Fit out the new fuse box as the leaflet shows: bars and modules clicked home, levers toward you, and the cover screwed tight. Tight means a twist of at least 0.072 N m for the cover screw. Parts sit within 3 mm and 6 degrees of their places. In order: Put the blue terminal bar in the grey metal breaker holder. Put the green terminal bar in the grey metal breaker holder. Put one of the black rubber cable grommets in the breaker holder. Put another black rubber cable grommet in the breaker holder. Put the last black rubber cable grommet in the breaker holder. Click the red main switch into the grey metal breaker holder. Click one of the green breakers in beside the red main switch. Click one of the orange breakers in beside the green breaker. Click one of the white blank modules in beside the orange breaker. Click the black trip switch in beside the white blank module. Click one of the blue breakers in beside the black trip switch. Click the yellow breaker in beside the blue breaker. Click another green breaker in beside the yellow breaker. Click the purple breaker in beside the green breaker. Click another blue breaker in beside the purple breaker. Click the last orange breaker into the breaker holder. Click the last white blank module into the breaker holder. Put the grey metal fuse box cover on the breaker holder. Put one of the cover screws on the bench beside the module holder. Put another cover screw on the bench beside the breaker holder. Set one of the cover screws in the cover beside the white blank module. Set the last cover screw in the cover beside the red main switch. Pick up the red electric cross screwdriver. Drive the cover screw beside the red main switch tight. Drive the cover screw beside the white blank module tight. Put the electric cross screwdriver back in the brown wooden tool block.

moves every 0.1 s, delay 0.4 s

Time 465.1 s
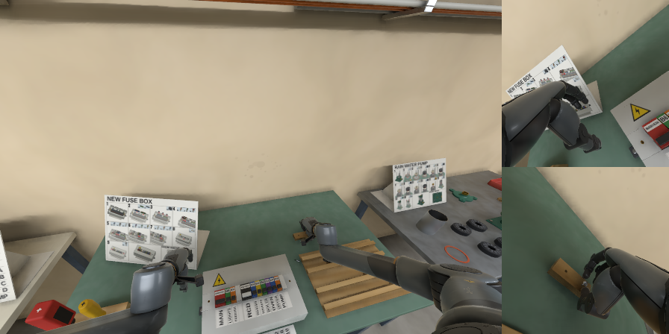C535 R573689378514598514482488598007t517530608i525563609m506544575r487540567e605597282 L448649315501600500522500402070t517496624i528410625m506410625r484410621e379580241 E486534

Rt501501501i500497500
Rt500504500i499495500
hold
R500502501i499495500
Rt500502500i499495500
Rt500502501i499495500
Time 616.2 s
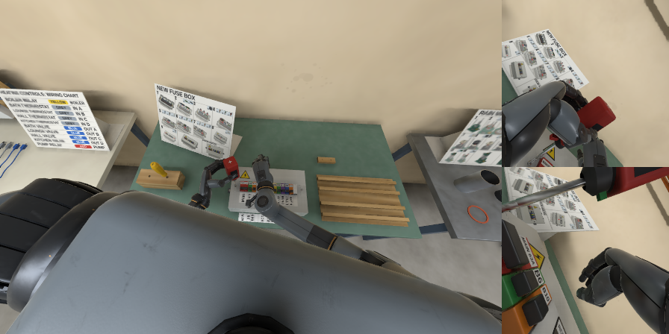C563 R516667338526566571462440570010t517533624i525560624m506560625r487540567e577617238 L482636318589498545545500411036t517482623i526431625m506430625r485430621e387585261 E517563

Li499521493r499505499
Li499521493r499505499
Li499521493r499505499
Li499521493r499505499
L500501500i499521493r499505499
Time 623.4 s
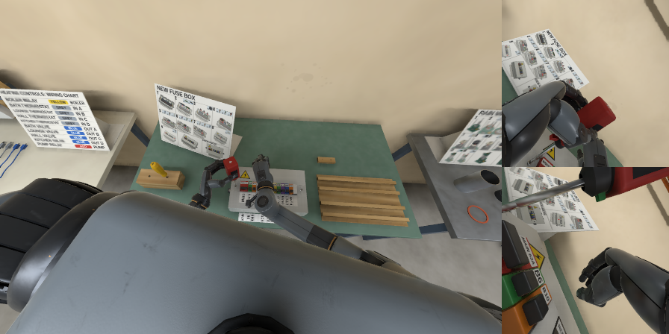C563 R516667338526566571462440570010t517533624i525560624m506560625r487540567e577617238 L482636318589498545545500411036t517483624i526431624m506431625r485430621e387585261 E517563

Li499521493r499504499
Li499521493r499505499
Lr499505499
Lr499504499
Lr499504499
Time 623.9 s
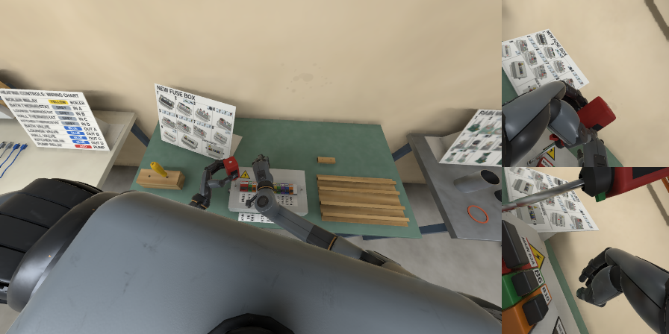C563 R516667338526566571462440570010t517533624i525560624m506560625r487540567e577617238 L482636318589498545546500411036t517483624i526431624m506430625r485430621e387585261 E517563

Lr499504499
Lr499504499
Lr499504499
Li499521494r499504499
Lr499504499
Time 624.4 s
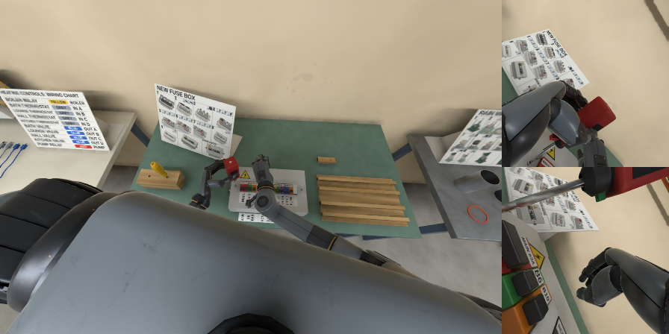C563 R516667338526566571462440570010t517533624i525560624m506560625r487540567e577617238 L482636318589498546546500411036t517483624i526431624m506430625r485430621e387585261 E517563

Li499521493r499504499
Li499521493r499504499
Li499521493r499504499
L500503500i499521493r499504500
L500504500i499521493r499504500
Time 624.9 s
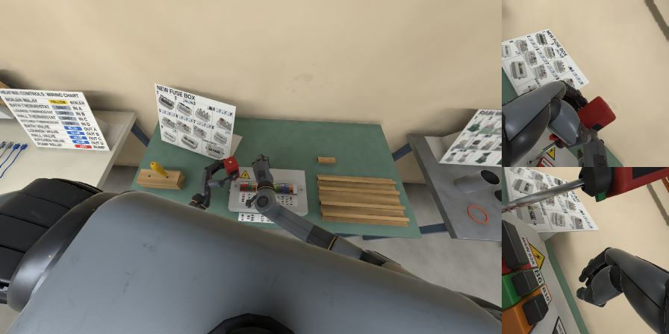C563 R516667338526566571462440570010t517533624i525560624m506560625r487540567e577617238 L482636318589498545546500411036t517482624i526430625m506430625r485430621e387585261 E517563

Li499521493r499504499
L499504500i499521493r499505499
Li499521493r499505499
Li499521493r499504499
Li499521493r499504499
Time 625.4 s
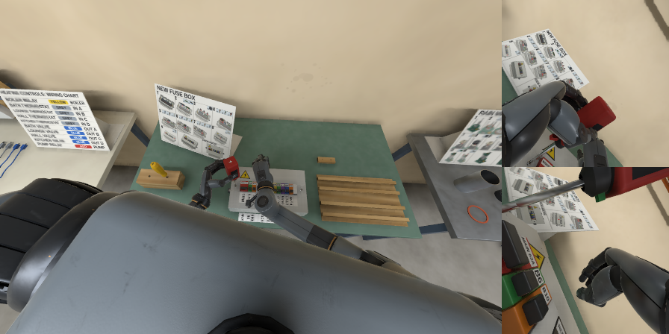C563 R516667338526566571462440570010t517533624i525560624m506560625r487540567e577617238 L482637318589498546546501411036t517483624i526431624m506430625r485430621e387586261 E517563

Li499521493r499504499
Lr499504499
Lr499504499
Lr499504499
Lr499504499
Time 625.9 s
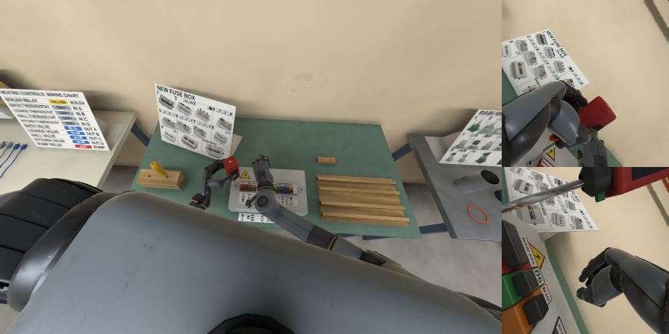C563 R516667338526566571462440570010t517533624i525560624m506560625r487540567e577617238 L482636319589498546546501411036t517483624i526430624m506430625r485431621e387586261 E517563

Lr498504500
Lr498503500
Lr499504499
Lr499505499
Lr499505499
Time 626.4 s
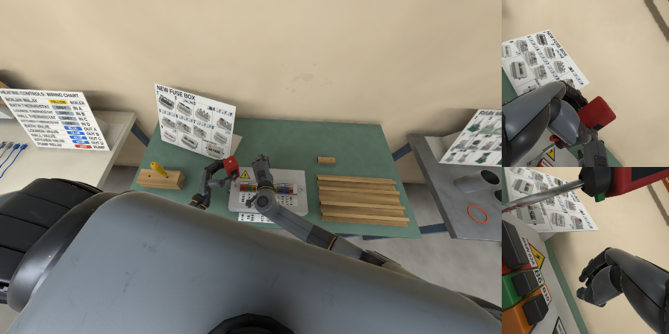C563 R516667338526566571462440570010t517533624i525560624m506560625r487540567e577617238 L482636319589498546546501411036t517483624i526430624m506430625r485430621e387586261 E517563

Lr499504499
Li499521494r499504499
Lr499504499
Li499521493r499504499
Lt502460486i499522493r499504499
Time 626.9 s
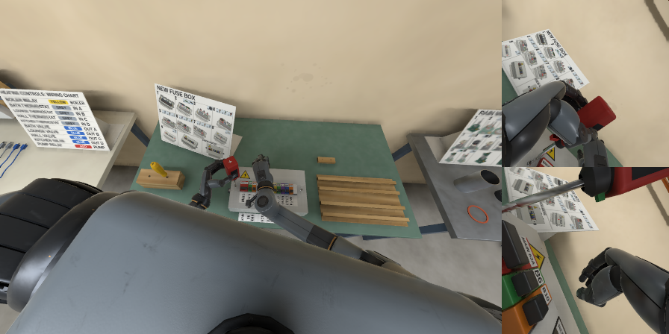C563 R516667338526566571462440570010t517533624i525560624m506560625r487540567e577617238 L482636319589498546546501411036t517482624i526430624m506430625r485431621e387586261 E517563

Li499521493r499504499
Li499522493m500511496r499504499
Li499521493r499504499
Li499521493r499504499
L500504499i499521493m500511497r498504499
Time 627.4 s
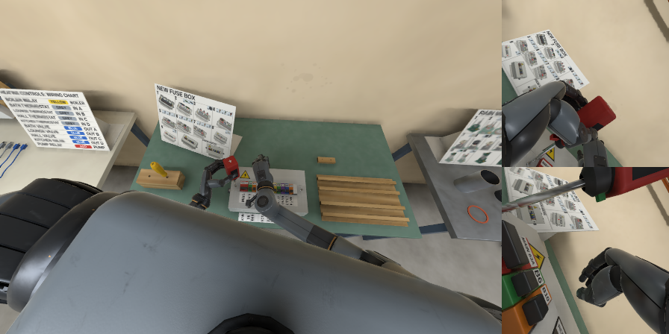C563 R516667338526566571462440570010t517533624i525560624m506560625r487540567e577617238 L482636319589498546546501411036t517482624i526430624m506430625r485430621e387586261 E517563

Li499521493r498504499
Li499521493r498504499
Lr498504500
Lr498504500
Li499521493r498504499
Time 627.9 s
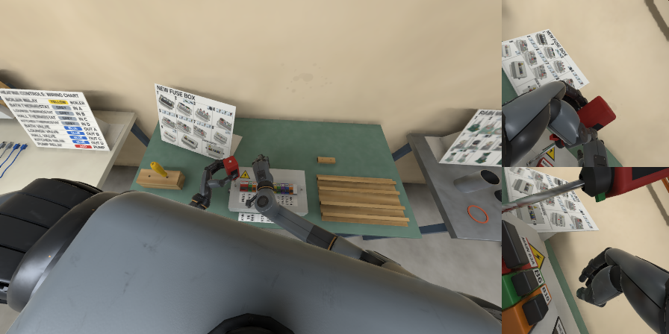C563 R516667338526566571462440570010t517533624i525560624m506560625r487540567e577617238 L482637318589498546546501411036t517482624i526430624m506430625r485430621e387586261 E517563

Lr499505499
Li499521494r499505499
Li499521494r498504499
Li499522493r499505499
Li499522493r499505499
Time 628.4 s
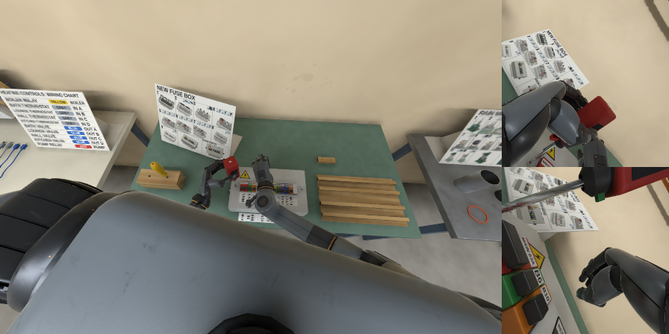C563 R516667338526566571462440570010t517533624i525560624m506560625r487540567e577617238 L482637318589498546546501411036t517482624i526430624m506430625r485430621e387586261 E517563

Li499522493r498504499
Li499522493r499504499
Li499522493r499505499
Li499522493r498504499
Li499521493r498504499
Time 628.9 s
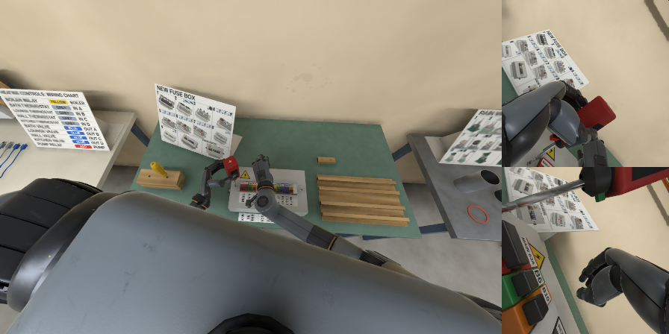C563 R516667338526566571462440570010t517533624i525560624m506560625r487540567e577617238 L482637318589498546546501411036t517482623i526430624m506430625r485430621e387586261 E517563

Li499522493r498504499
Li499522493m500512496r498504499
Li499522493r498504499
Li499521494r498504500
Lr498504500
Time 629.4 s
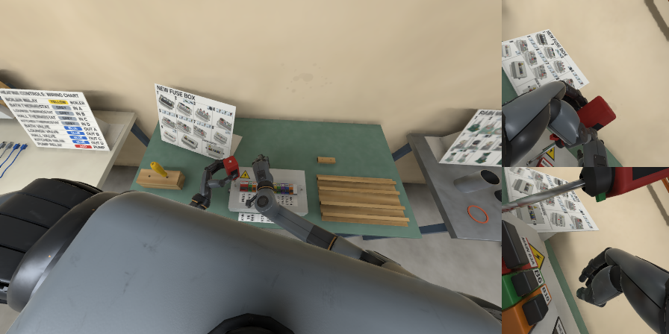C563 R516667338526566571462440570010t517533624i525560624m506560625r487540567e577617238 L482637318589498546546501411036t517482623i526430624m506430625r485430621e387586261 E517563

L499505500i499522493r498504499
L499505500i499522493r499505499
L500506500i499522493r499505499
Li499522493r498504499
Li499522493r498505499
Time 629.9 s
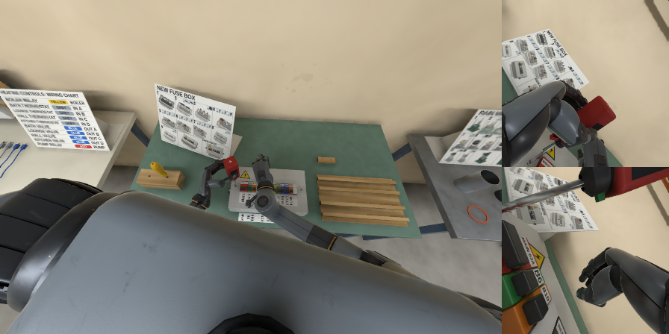C563 R516667338526566571462440570010t517533624i525560624m506560625r487540567e577617238 L482637318589498546546501411036t517482623i526430624m506430625r485430621e387586261 E517563

Lt504460486r500506499
L499506500499501501500
hold
hold
hold
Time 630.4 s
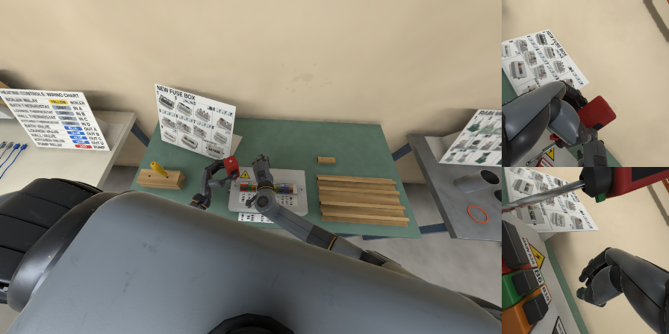C563 R516667338526566571462440570010t517533624i525560624m506560625r487540567e577617238 L482637319589497546546501411036t517482624i526430624m506430625r485430621e387586261 E517563

hold
hold
hold
hold
hold
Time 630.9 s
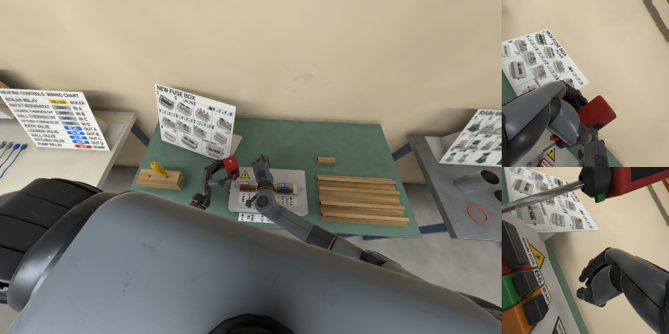C563 R516667338526566571462440570010t517533624i525560624m506560625r487540567e577617238 L482637319589497546546502411036t519482624i526430624m506430625r485431621e387586261 E517563

hold
hold
hold
hold
hold
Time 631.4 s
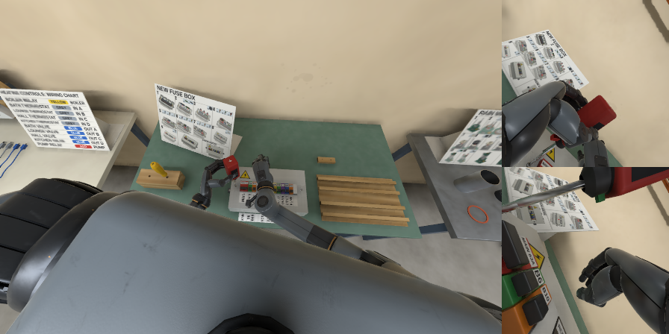C563 R516667338526566571462440570010t517533624i525560624m506560625r487540567e577617238 L482637319589497546546502411036t519482624i526430624m506430625r485431621e387586261 E517563

hold
L500505498
hold
hold
hold
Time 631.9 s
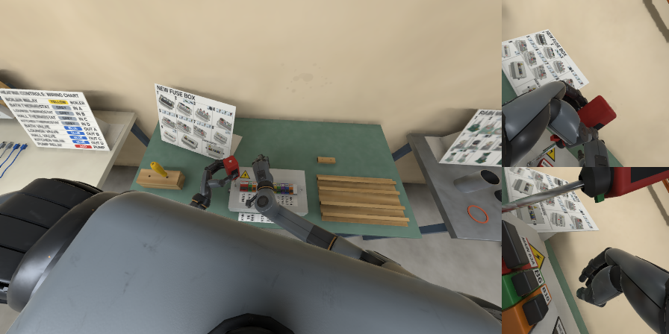C563 R516667338526566571462440570010t517533624i525560624m506560625r487540567e577617238 L482637319589498546546502411036t519482624i526430624m506430625r485431621e387586261 E517563

hold
hold
hold
hold
hold
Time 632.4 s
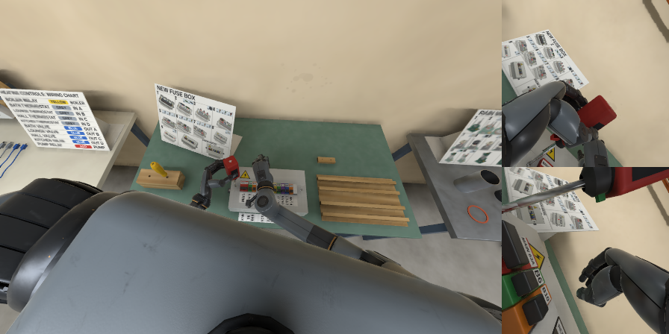C563 R516667338526566571462440570010t517533624i525560624m506560625r487540567e577617238 L482637319589498545546502411036t518482624i526430624m506430625r485431621e387586261 E517563

hold
hold
hold
hold
hold
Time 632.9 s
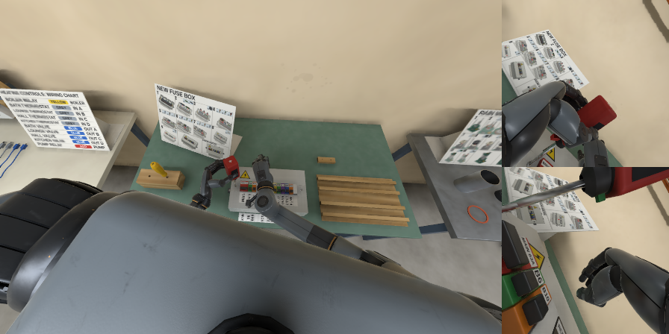C563 R516667338526566571462440570010t517533624i525560624m506560625r487540567e577617238 L482637319589498545546502411036t518482624i526430624m506430625r485431621e387586261 E517563

hold
hold
hold
hold
hold
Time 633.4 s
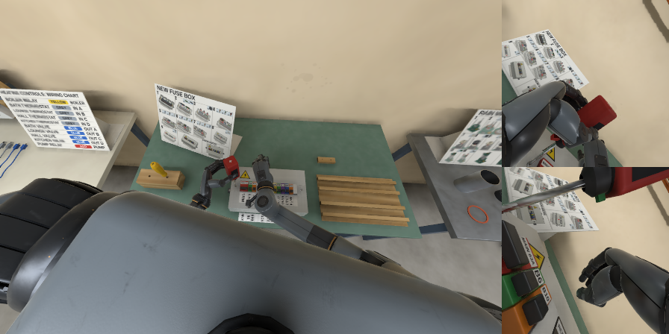C563 R516667338526566571462440570010t517533624i525560624m506560625r487540567e577617238 L482637319589498545545502411036t519482624i526430624m506430625r485431621e387586261 E517563

hold
hold
hold
hold
hold
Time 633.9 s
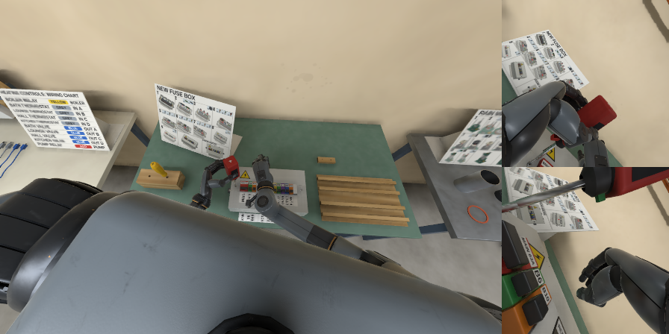C563 R516667338526566571462440570010t517533624i525560624m506560625r487540567e577617238 L482637319589498546546502411036t519482624i526430624m506430625r485431621e387586261 E517563

hold
hold
hold
hold
hold
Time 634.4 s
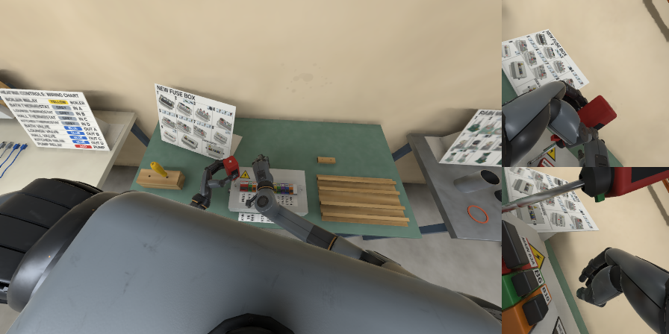C563 R516667338526566571462440570010t517533624i525560624m506560625r487540567e577617238 L482637319589498545546502411036t519482624i526430624m506430625r485431621e387586261 E517563

hold
hold
hold
hold
hold
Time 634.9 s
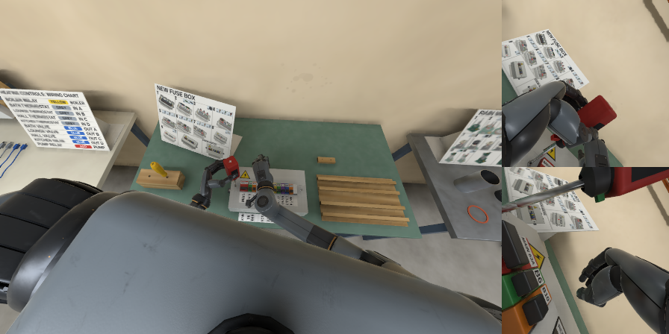C563 R516667338526566571462440570010t517533624i525560624m506560625r487540567e577617238 L482637319589498546546502411036t519482624i526430624m506430625r485431621e387586261 E517563

hold
hold
hold
hold
hold
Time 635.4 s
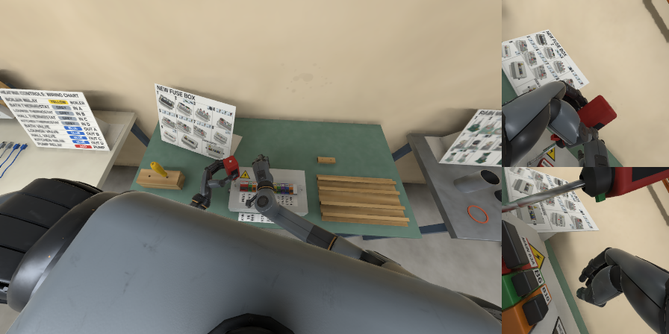C563 R516667338526566571462440570010t517533624i525560624m506560625r487540567e577617238 L482637319589498546546502411036t519482624i526430624m506430625r485431621e387586261 E517563

hold
hold
hold
hold
L500505499
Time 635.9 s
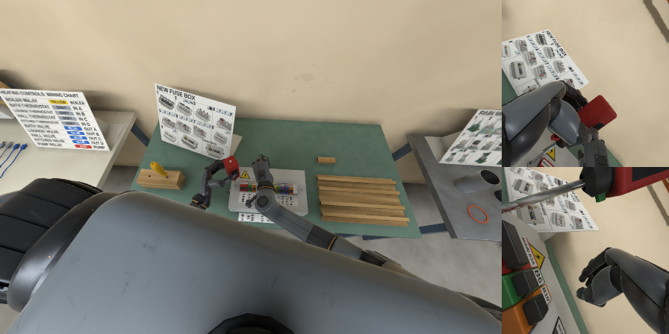C563 R516667338526566571462440570010t517533624i525560624m506560625r487540567e577617238 L482637318589498545545501411036t519482624i526430624m506430625r485430621e387586261 E517563

L499506499
L499506499
hold
L500507499
L500507499
